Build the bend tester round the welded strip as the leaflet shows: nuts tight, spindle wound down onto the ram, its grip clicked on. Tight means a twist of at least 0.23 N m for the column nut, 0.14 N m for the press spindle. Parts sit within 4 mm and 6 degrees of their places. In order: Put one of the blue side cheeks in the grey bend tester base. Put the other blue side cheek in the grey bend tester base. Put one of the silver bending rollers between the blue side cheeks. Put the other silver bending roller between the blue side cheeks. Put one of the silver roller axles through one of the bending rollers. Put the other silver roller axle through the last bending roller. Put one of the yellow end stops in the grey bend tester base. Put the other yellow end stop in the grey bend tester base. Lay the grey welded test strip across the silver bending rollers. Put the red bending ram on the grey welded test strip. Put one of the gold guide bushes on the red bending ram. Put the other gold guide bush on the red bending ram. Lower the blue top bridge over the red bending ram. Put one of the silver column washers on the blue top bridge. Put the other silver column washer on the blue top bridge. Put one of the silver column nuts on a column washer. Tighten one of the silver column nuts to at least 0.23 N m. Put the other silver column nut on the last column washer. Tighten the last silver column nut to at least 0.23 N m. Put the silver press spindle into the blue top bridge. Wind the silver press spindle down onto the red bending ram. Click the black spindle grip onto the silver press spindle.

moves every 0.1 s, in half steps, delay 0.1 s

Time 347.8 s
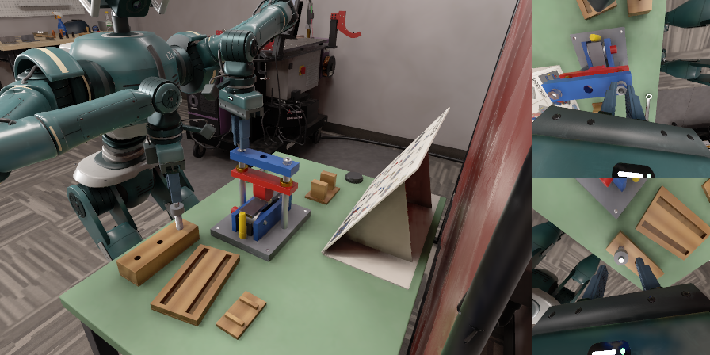C529 R446597406501600501539500408050e396549352 L481579433500600502436499577016e506511501

L500504500
L500504500
hold
hold
L498504500
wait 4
L498504498500514500500
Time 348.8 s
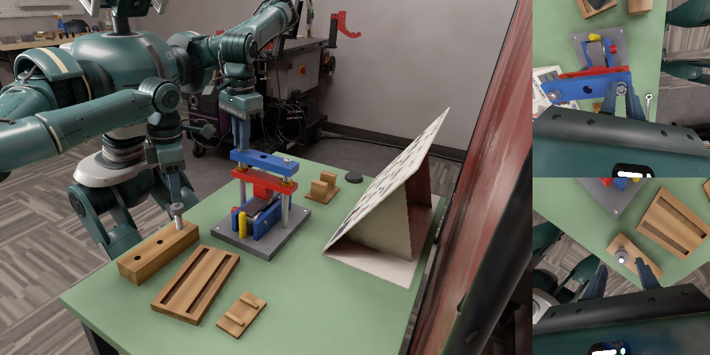C529 R446597406501600501539500408050e396549352 L481580433500600502436499577016e506511501

L498504498500532500500e502502498
L498504498500552500500
L498504498500566500500
L498504500500578500500
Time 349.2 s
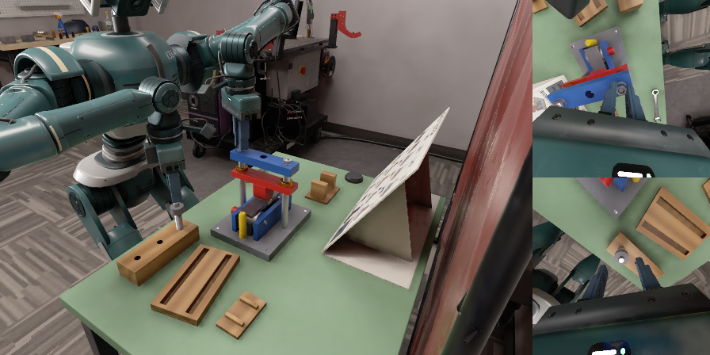C529 R446597406501600501539500408050e396549352 L482580434501600502462499592016e507513501

L498504500500586500500
L498504500500590502500
L498504500500592502500
L498504500500590500500
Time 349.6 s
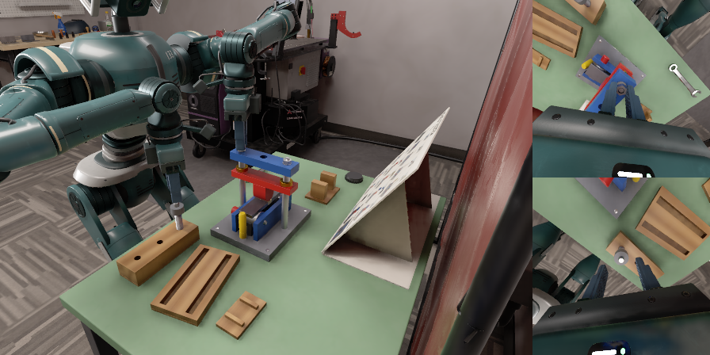C529 R446597406501600501539500408050e396549352 L484580434502600501526498597016e510518501

L498504500500590500500
L498504500500590500500
L498504500500590500500
L498504500502590500500e504514498
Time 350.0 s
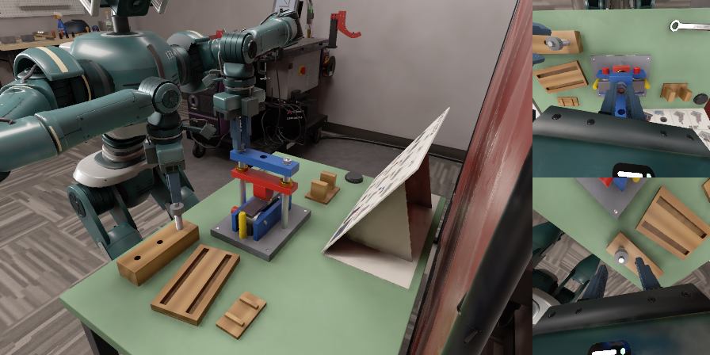C529 R446597406501600501539500408050e396549352 L486580433502600499581498559016e511522501

L498504500502590500500
L498504500500592500500
L498504500500590502500
L500504500502590500500
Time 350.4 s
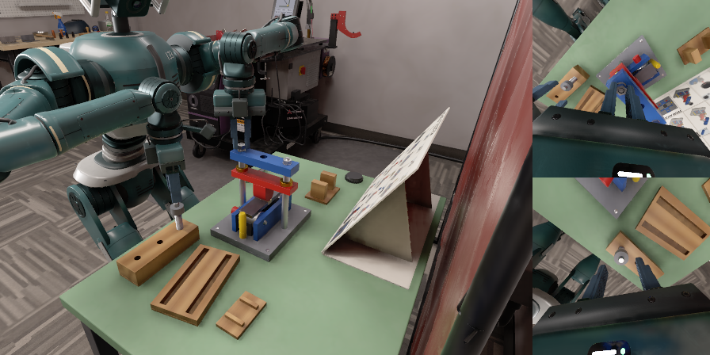C529 R446597406501600501539500408050e396549352 L487580431502600498600498494016e512525500

L500504500500592500500
L500504500500592500500
L500504500500590500500e502510498
L500504500500590500500
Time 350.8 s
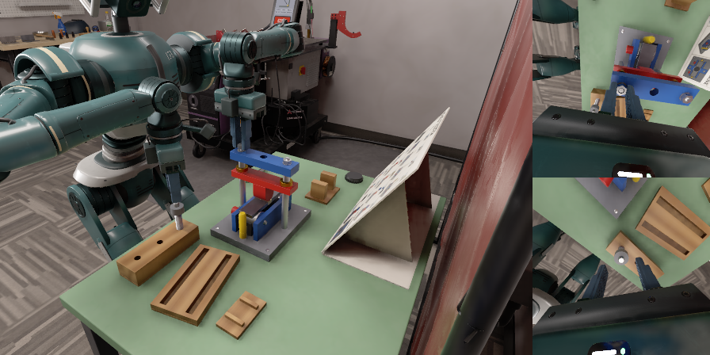C529 R446597406502600501539500408050e396549352 L486580429501600498573498432016e513528500

L500504500500590500500
L500504498500590500500
L500504498500590500500
L500504500500590500500
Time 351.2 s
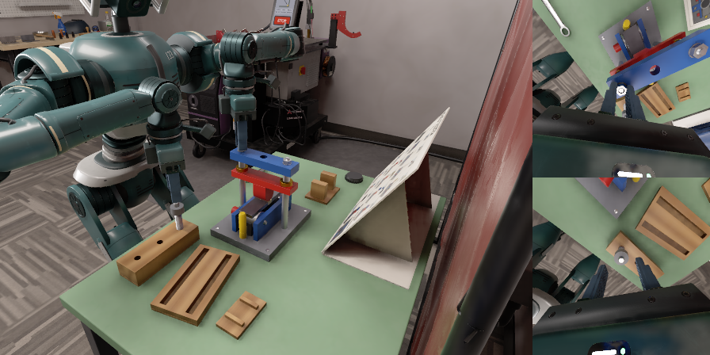C529 R446597406502600501539500408050e396549352 L484580427499600498514498401016e513531500

L500504500500592500500
L500504500500590500500
L500504500500590500500
L500504500500590500500e500506498
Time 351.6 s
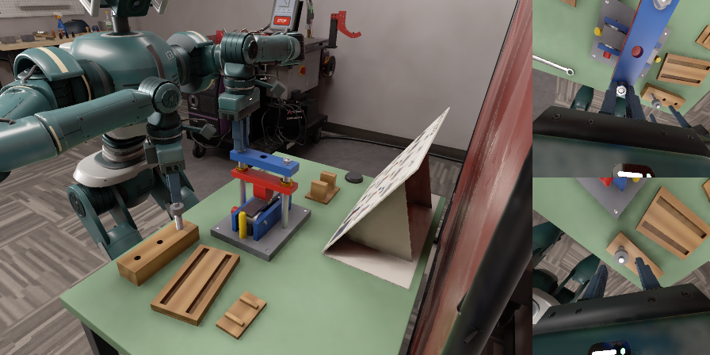C529 R446597406502600501539500408050e396549352 L482580428498600499448498415016e514534499

L500504500500588500500
L500504500500578500500
L500504500500566500500
L500504500500548500500
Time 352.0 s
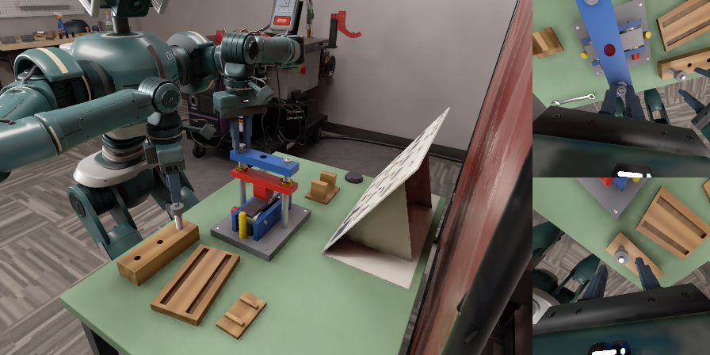C529 R446597406501600501539500408050e396549352 L480580429498600500408498461016e514536499

L500504500500534500500
L500504500500520500500
L500504500500510500500
L500504500500506500500
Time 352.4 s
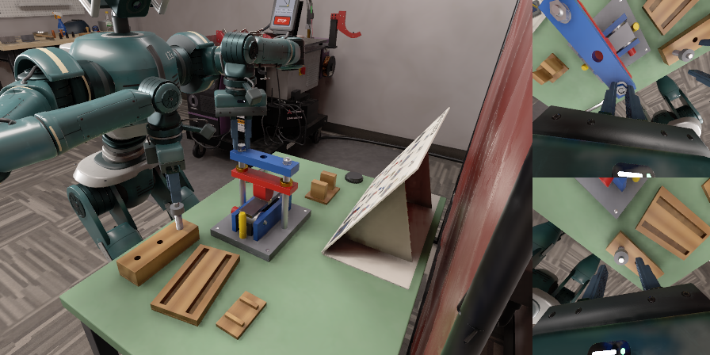C529 R446597406502600501539500408050e396549352 L480580430498600501402498482016e514536499

hold
hold
L500504500500500500515
L500504500500500500511
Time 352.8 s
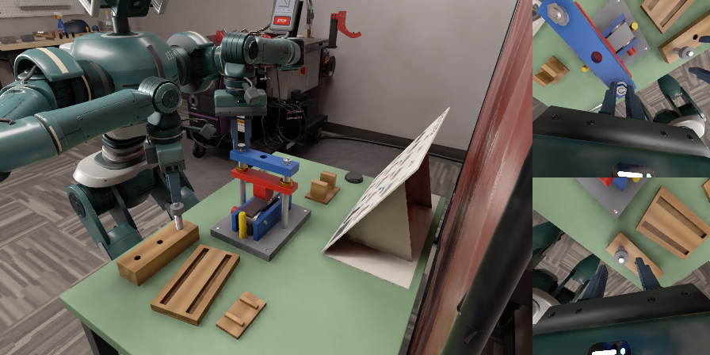C529 R446597406502600501539500408050e396549352 L480580430498600501401498484016e514536499

hold
hold
L500498500500496500500
L500500500500478500500
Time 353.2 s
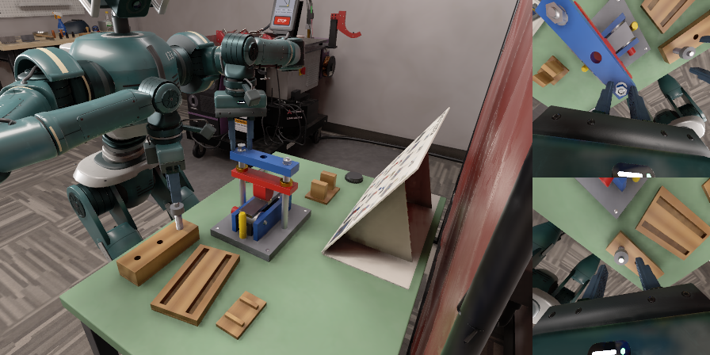C529 R446597406501600501539500408050e396549352 L480581430498600501401498483027e514537499

L500500498500456500500
L500500500500428500500
L500500500500408500500
L500500500500400500500
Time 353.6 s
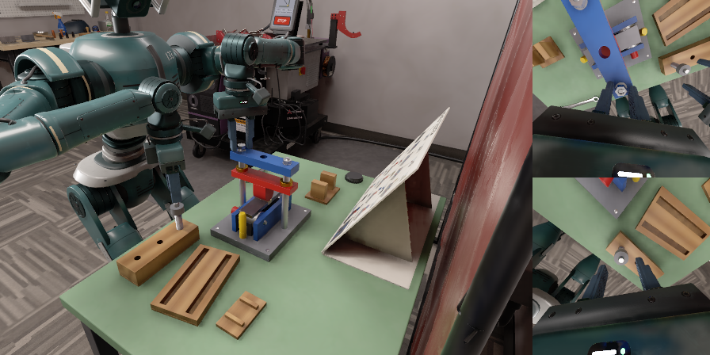C529 R446597406501600501539500408050e396549352 L481581429498600500418498443027e514535499

L500500500500398500500e498480502
L500500500500398500500
L500498500500396500500
L500500500500398500500
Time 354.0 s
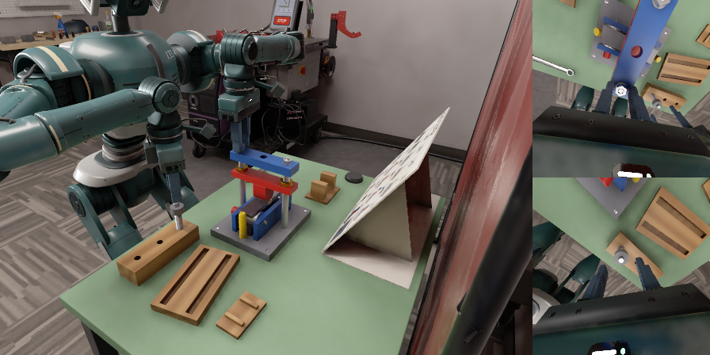C529 R446597406501600501539500408050e396549352 L483581427499600499482498402027e514532499

L500500500500398500500
L500500500500398500500
L500498500500398500500
L500498500500398500500e494480502
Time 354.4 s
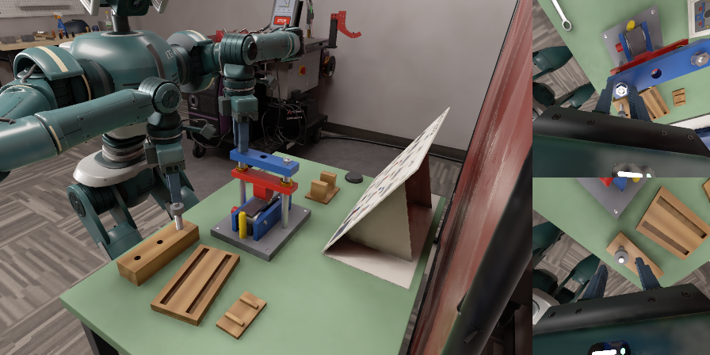C529 R446597406501600501539500408050e396549352 L486580428500600498557498418027e513529500

L500500500500396500500
L500500500500398500500
L500500500500398500500
L500500500500396500500
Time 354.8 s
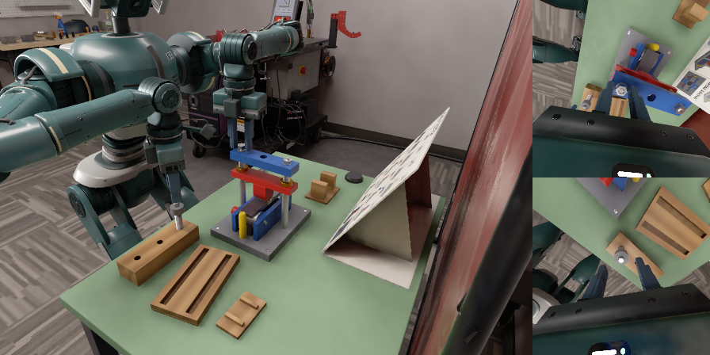C529 R446597406502600501539500408050e396549352 L487580430501600499598499482027e512525500

L500500500500396500500
L500500500500398500500e494476502
L500500500500398500500
L500498500500398500500
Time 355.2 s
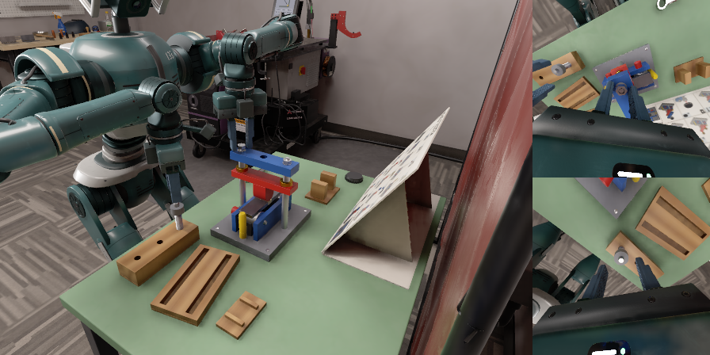C529 R446596406501600501539500408050e396549352 L486580433502600500582499558027e511521500

L500500500500398500500
L500500500500396500500
L500500500500398500500
L500500500500398500500
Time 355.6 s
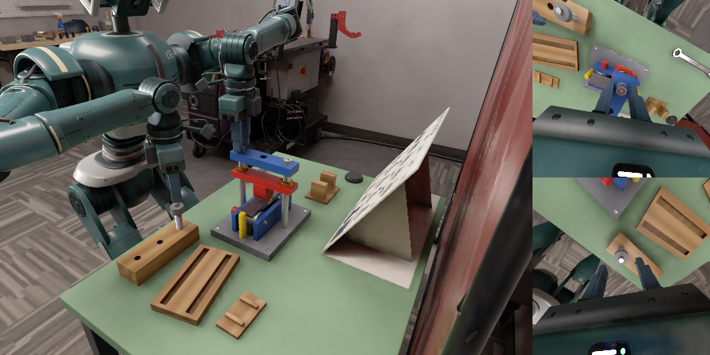C529 R446597406501600501539500408050e396549352 L484580434501600501516499599027e509517501

L500500500500400500500e486472501
L500500500500414500500
L500498500500434500500
L500500500500458500500
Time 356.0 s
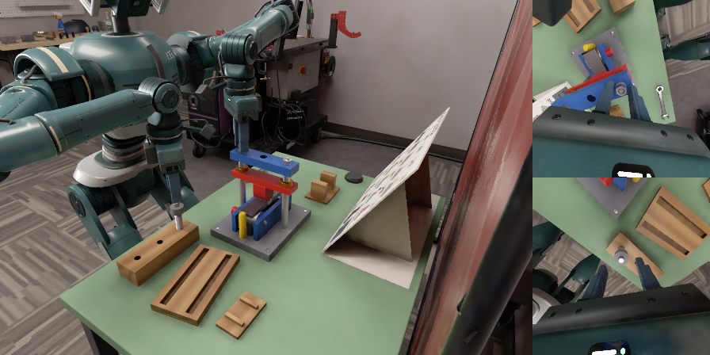C529 R446597406501600501539500408050e396549352 L481580434500600502449499586027e507512501

L500500500500478500500
hold
L500500500500498500500
hold
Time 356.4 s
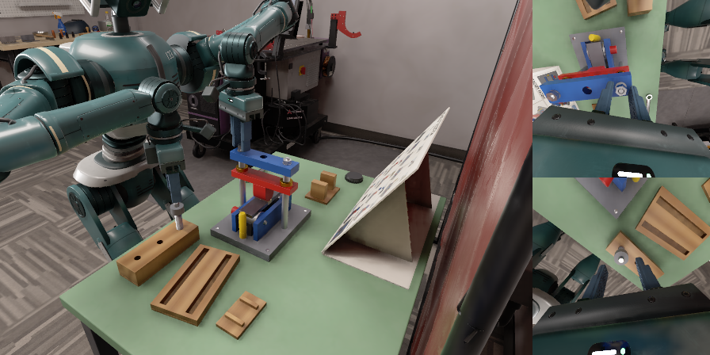C529 R446597406501600501539500408050e396549352 L481580433500600502436499577027e506511501

hold
L500500500500500500473
hold
hold
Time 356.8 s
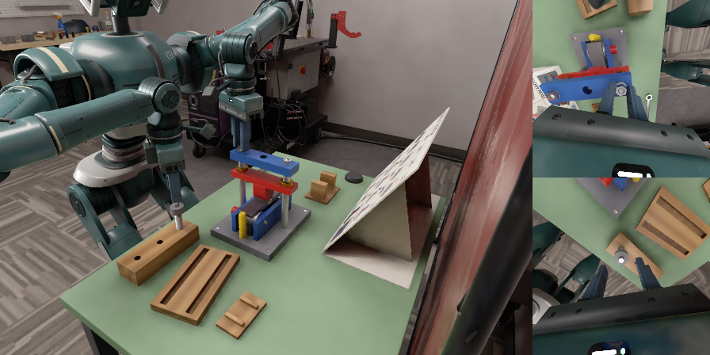C529 R446597406501600501539500408050e396549352 L481580433500600502436499577017e506511501

hold
L500500500500512500500
L500500500500534500500
L500500500500558500500
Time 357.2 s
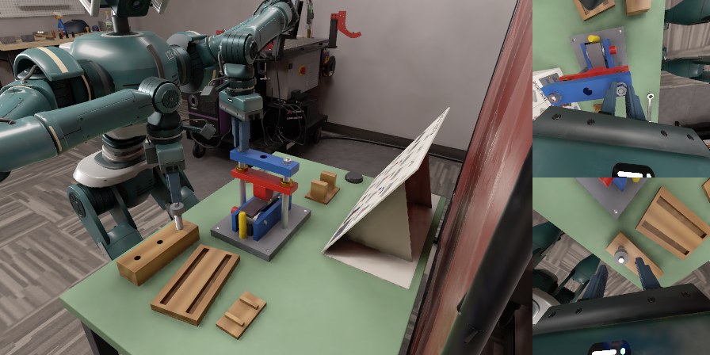C529 R446597406501600501539500408050e396549352 L481580433500600502446499584016e507512501

L500500500500582500500
L500500500500598500500
L500500500500604500500
L500500498500602500500
